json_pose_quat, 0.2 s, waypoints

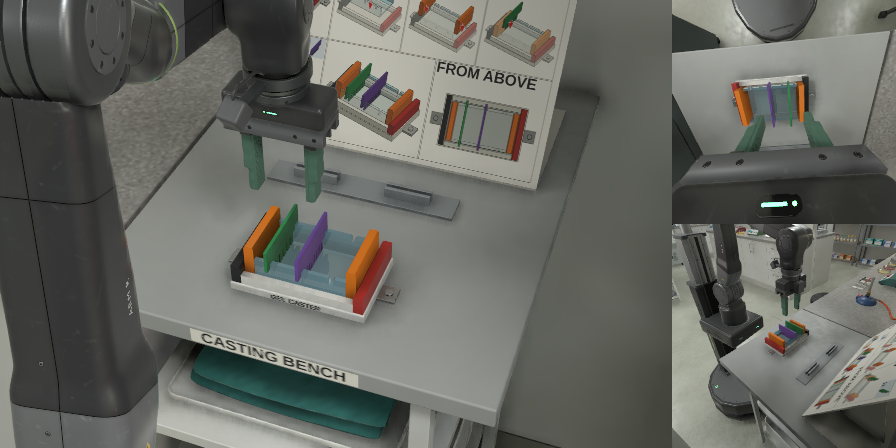R 485 -49 138, 0 0 -100, 14 99 0, 55. Camera -337 -301 815, 74 18 -65, 22 -98 -1
{"arm": {"position": [0.485, -0.049, 0.138], "rotation": [0.001, 0.070, 0.998, -0.002], "gripper": 0.055}}

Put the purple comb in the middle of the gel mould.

{"arm": {"position": [0.483, -0.029, 0.155], "rotation": [0.000, 0.070, 0.998, -0.001], "gripper": 0.070}}
